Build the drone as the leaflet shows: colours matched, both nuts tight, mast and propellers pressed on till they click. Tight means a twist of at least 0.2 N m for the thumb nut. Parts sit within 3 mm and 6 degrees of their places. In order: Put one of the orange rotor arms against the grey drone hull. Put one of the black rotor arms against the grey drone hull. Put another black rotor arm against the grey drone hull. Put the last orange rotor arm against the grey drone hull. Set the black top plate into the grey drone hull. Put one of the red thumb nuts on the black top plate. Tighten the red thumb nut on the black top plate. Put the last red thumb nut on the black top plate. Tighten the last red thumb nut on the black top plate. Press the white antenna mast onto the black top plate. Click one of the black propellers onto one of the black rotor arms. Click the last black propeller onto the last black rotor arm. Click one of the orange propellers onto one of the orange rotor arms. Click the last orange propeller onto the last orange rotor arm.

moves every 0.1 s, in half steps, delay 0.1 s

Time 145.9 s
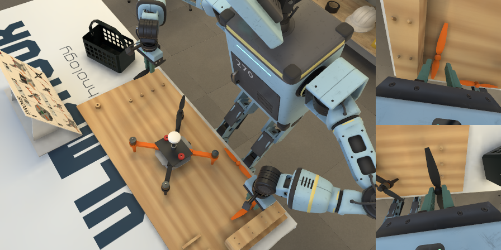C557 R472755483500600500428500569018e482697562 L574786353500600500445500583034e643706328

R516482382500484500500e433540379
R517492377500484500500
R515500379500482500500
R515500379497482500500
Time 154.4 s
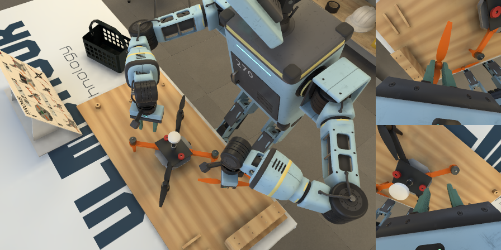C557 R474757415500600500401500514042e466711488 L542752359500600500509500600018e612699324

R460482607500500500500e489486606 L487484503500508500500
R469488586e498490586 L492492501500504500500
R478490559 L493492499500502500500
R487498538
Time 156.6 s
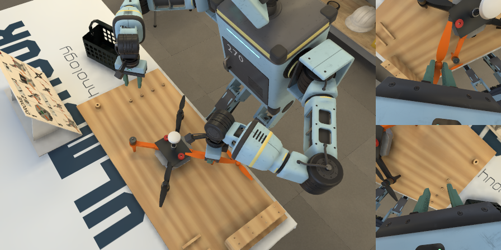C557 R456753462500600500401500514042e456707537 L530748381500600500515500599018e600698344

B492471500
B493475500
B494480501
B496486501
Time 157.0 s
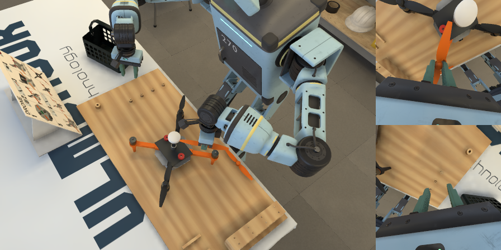C557 R451753474500600500401500514042e451707550 L526748393500600500515500599018e595697357

B497492500
hold
hold
hold
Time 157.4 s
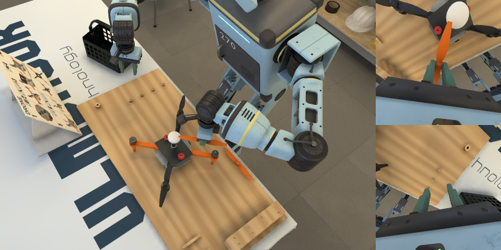C557 R450753477500600500401500514042e450707554 L525748397500600500515500599018e594697361

hold
hold
hold
hold
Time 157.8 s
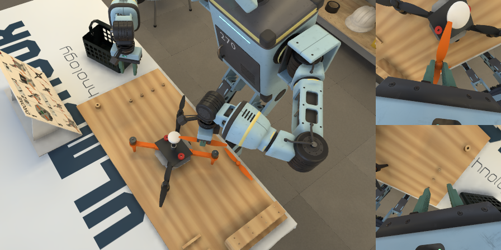C557 R450753476500600500401500514042e450707553 L525748396500600500515500599018e594698361

L483500505
L462500513
L433500523
L409500530
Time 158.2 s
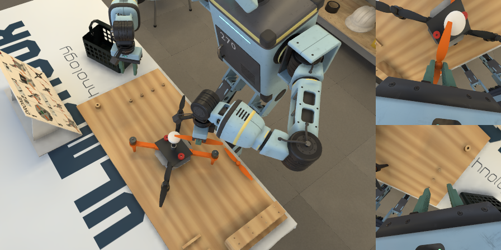C557 R450753476500600500401500514042e450707553 L519748398500600500515500599018e590698362

L396500534
L386502536
L383502537
L383504540
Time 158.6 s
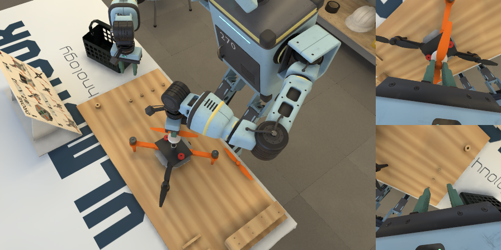C557 R450753476500600500401500514042e450707553 L495748406501600500515500599018e568699370

L385514538
L389528536
L405552532
L427572523
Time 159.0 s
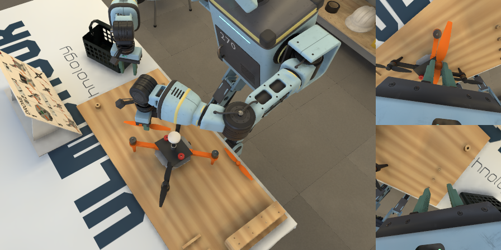C557 R450753476500600500401500514042e450707553 L471752414501600500515499599018e546699386

L457570512
L481554505
L494538501
L498522499
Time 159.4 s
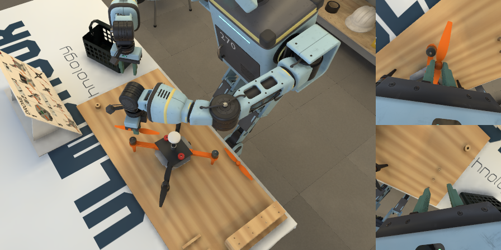C557 R450753476500600500401500514042e450707553 L463766416500600500515500599018e538705398

L500512500
L500508500
L500504500
L500502500
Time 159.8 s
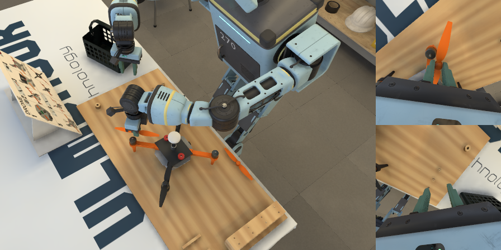C557 R450753476500600500401500514042e450707553 L463769416500600500515500599018e538707399

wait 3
L498500499
L497500495
L493500492
L493500492
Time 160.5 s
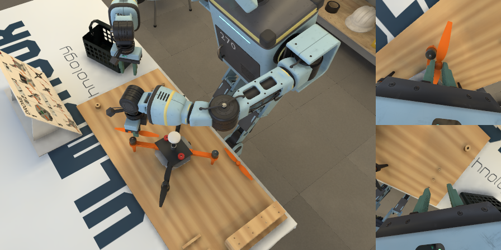C557 R450753476500600500401500514042e450707554 L462769416500600500515500599018e538707399

L493500492
L493500492
L493500492499498502500
L493500492
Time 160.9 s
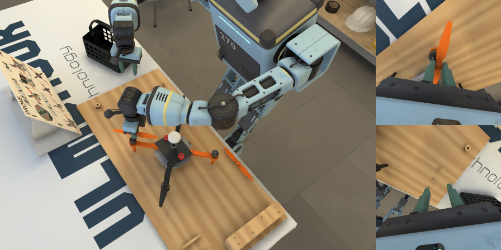C557 R450753476500600500401500514042e450707554 L461769414500600500515500599018e537707400

L495500491
L493500492
L493500492
L495500491
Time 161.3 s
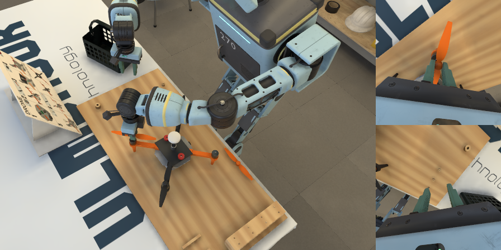C557 R450753476500600500401500514042e450707554 L459769412499600500514500599018e536706401

L496502492
L498506499
L499510502
L500510500
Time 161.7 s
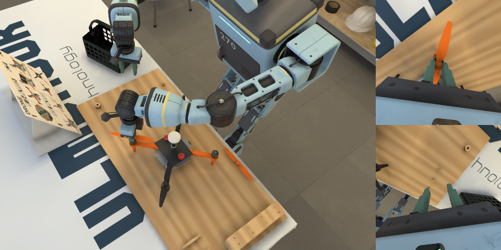C557 R450753476500600500401500514042e450707553 L459769411499600500514500599018e536706402

L500510500
L500512500
L500512500
L500510500
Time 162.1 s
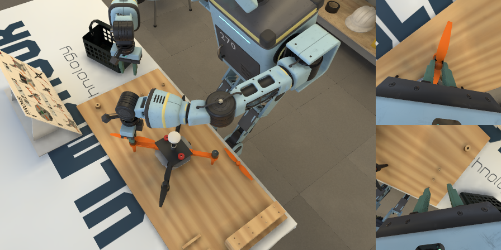C557 R450753476500600500401500514042e450707553 L459772411500600500514500599018e535708403

L500512500
L500516500
L500520500
L500524500
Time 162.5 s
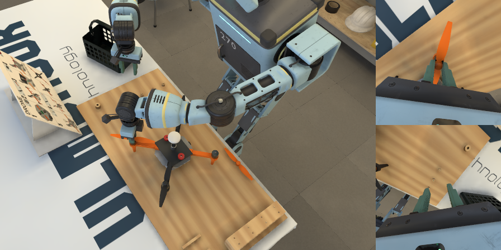C557 R451752477500600500401500514042e450707554 L459772411499600499514501599018e535708404

L498502499
L500502500
hold
hold
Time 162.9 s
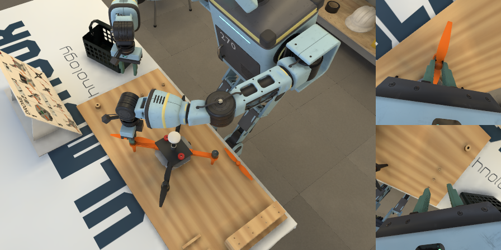C557 R450753476500600500401500514042e450707553 L459772411500600500514500599018e535708403

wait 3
L500504500
L500510500
L500514500
L502518501
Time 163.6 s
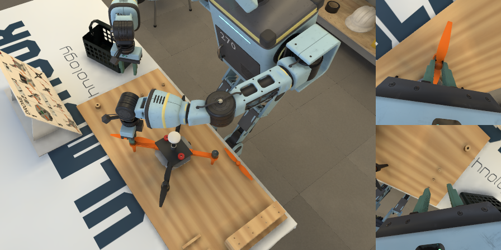C557 R450752476500600500401500514042e450707554 L459772411499600500514501599018e535708403

L502522501
L502526501
L502530501
L502534501
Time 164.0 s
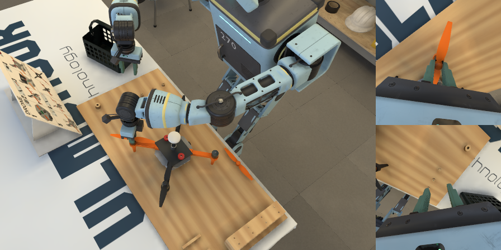C557 R451753477500600500401500514042e450707554 L459773411499600499514501599018e535708404

L500536500
L500538500
L498502499
hold
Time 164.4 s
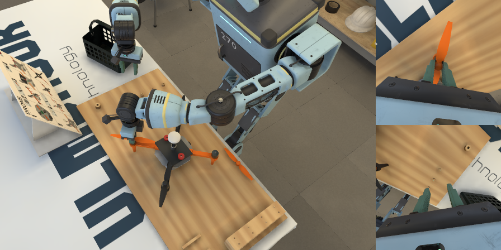C557 R451752477500600500401500514042e450707554 L459773411499600499514501599018e535708404

R497498497
hold
hold
hold
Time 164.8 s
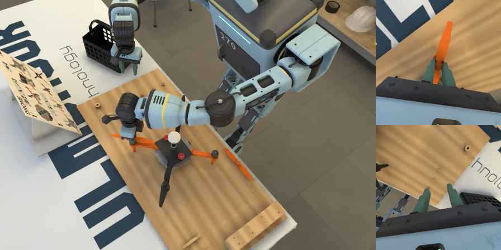C557 R451752476500600500401500514042e450707553 L459773411500600500514500599018e535708404

hold
hold
L498500499
hold
L500500500
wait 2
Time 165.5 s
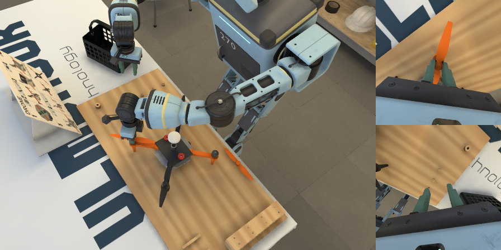C557 R450753476500600500401500514042e450707553 L459773411499600500514500599018e535708403

hold
L500500500500500500524
hold
hold
hold
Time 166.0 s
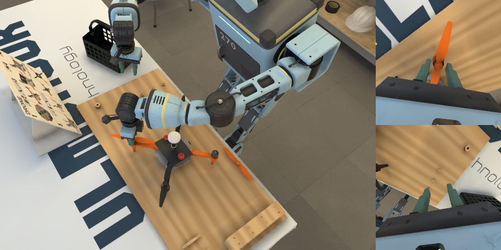C557 R450753476500600500401500514042e450707553 L459773411499600500514500599038e535708403

hold
hold
L500482500
L504462498500502500500
L525442497500506500500
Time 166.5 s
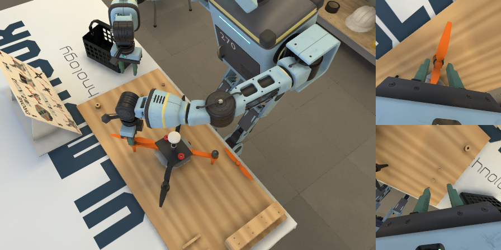C557 R450753476500600500401500514042e450707553 L459770411499600500515501599042e535708403

L553432494500510500500
L577436490502516501500
L590448490501518498500
L604458489501520498500
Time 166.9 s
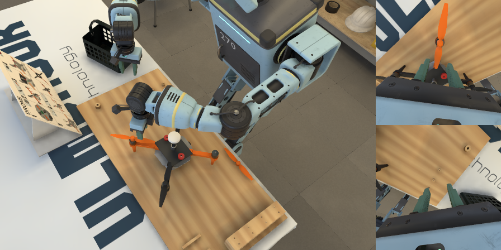C557 R450753476500600500401500514042e450707553 L472757409499600499524501597042e544702389

L614464489501524498500
L624472487501526498500
L628482488501526498500
L629492486501526496500
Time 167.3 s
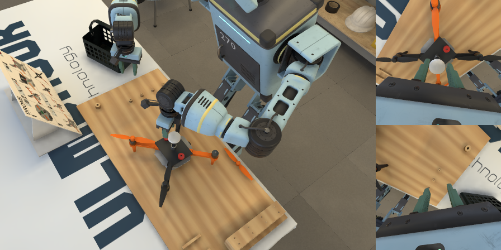C557 R450753476500600500401500514042e450707553 L497749407498600499541501591042e563699372

L629500486501526496500
L628506488501526498500
L628510488501526498500
L624524487501526498500
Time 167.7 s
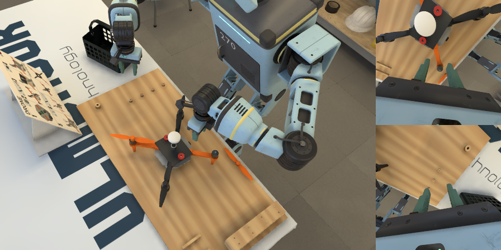C557 R450753476500600500401500514042e450707553 L525750404499600500558501581042e587699362

L618542487501526498500
L608562487500524497500
L597578488501522498500
L587588491501520498500
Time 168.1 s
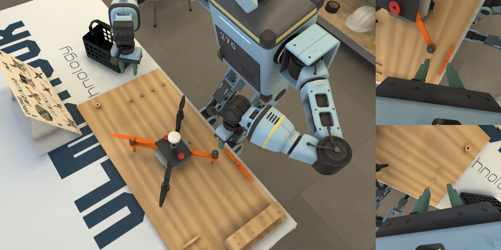C557 R450753476500600500401500514042e450707553 L550761401499600500572501569042e613701361

L580592493501516498500e577506516
L563584495500512500500
L540568499500508500500
L520548501500506500500
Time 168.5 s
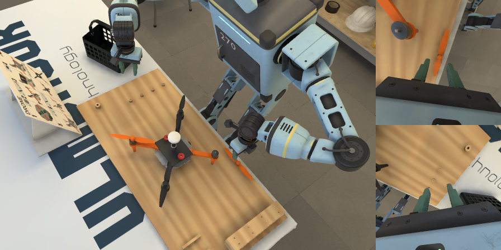C557 R450753476500600500401500514042e450707553 L565780400500600500580500560042e631703364

L508532499
L503518500
L500510500
hold
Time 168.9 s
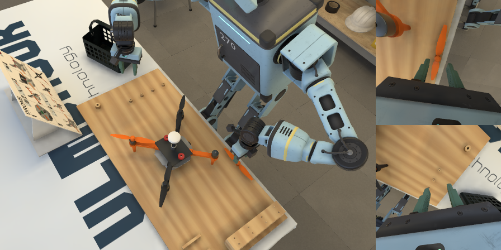C557 R450753476500600500401500514042e450707553 L567786400500600500581500559042e632706365

L500502500
hold
hold
L500504500
L500520497
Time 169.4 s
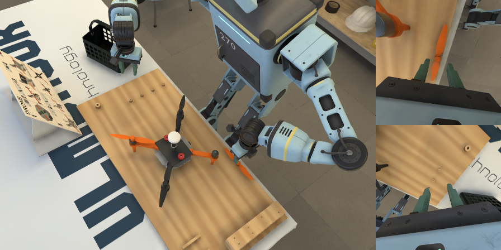C557 R450753476500600500401500514042e450707553 L567787400500600500581500559042e632706365

L499538494498498499500
L500546497
L501542498
L501526498
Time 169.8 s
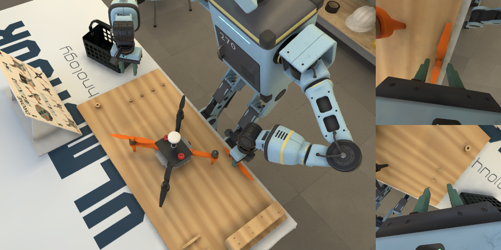C557 R450753476500600500401500514042e450707553 L567795399500600500580500560042e630709365

L500508500
hold
L500500500499500502460
L500500500499500502460
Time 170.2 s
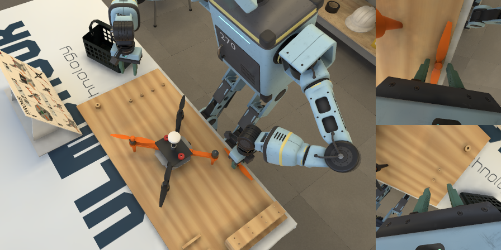C557 R450753476500600500401500514042e450707553 L567797399500600499580500560042e629711365

L500500500500500500462
hold
hold
hold
hold
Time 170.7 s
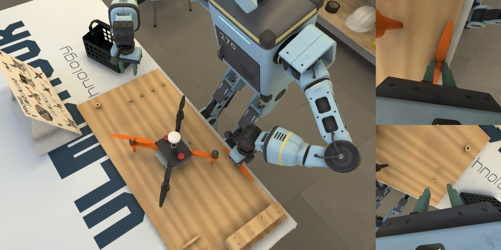C557 R450753476500600500401500514042e450707553 L567797399500600499580501560018e629711365

hold
L500480500
L497456500
L488430496500488500500
L477408494501476498500
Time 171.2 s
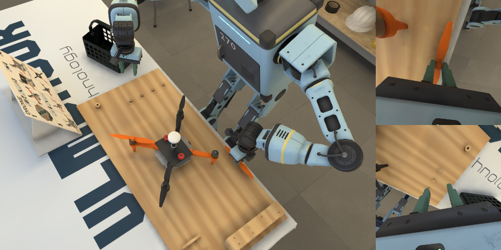C557 R450753476500600500401500514042e450707553 L566790399500600499580501561018e630709365

L464392500501462498500e483466489
L454392506501448498500e460472486
L434420519501432498500e426492484
L423458528500424497500
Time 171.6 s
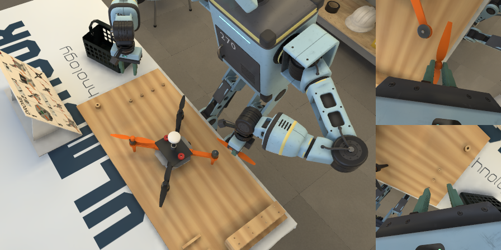C557 R450753476500600500401500514042e450707553 L558768399500600500555500583018e627702363

L432488524498438499500
L453510516500458500500
L475518508500478500500
L492518504500492500500
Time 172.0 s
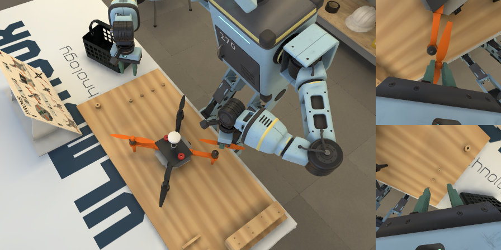C557 R450753476500600500401500514042e450707553 L545766404501600500517500599018e610705361

L500514500
L500508500
L498506499
hold
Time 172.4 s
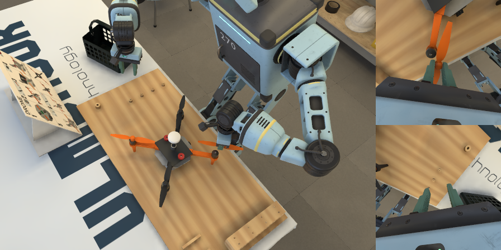C557 R450753476500600500401500514042e450707553 L544768404501600500515500599018e608707361

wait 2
L498500499
L495500496
L493500492
L493500492
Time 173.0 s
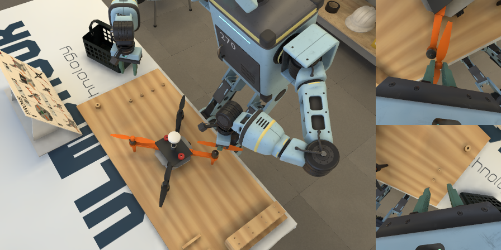C557 R450753476500600500401500514042e450707553 L544769404501600500515500599018e608707361

L493502492
L493502492499498502500
L493500492
L493500492
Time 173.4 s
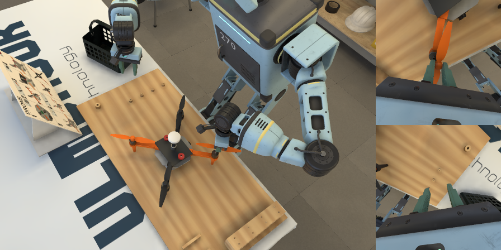C557 R450753476500600500401500514042e450707553 L542769402500600500515500599018e608707361

L493502492
L493502492
L492500494
L493500492
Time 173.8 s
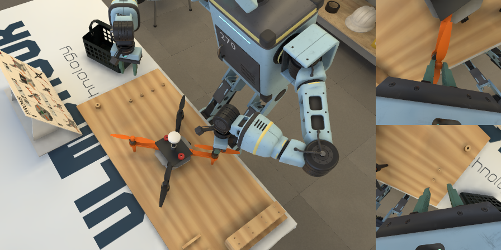C557 R450753476500600500401500514042e450707553 L541769400500600500514500599018e608707361

L495504493
L497508497
L500510500
L500510500
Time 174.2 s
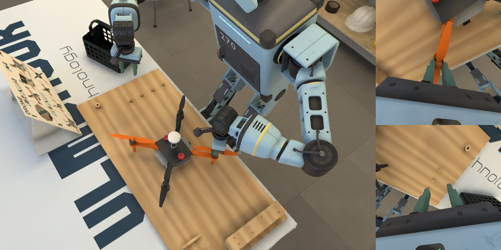C557 R450753476500600500401500514042e450707553 L539770399500600500514500599018e607708361

L500510500
L500512500
L500514500502500501500
L498510499
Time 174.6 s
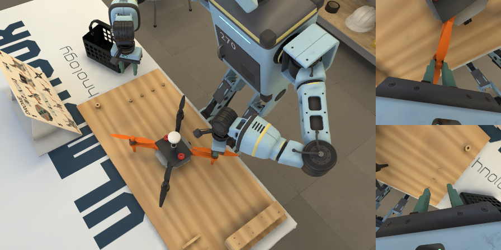C557 R450753476500600500401500514042e450707553 L540772399500600500514500599018e607709362

L500514500
L500518500
L500522500
L498500499500500500500
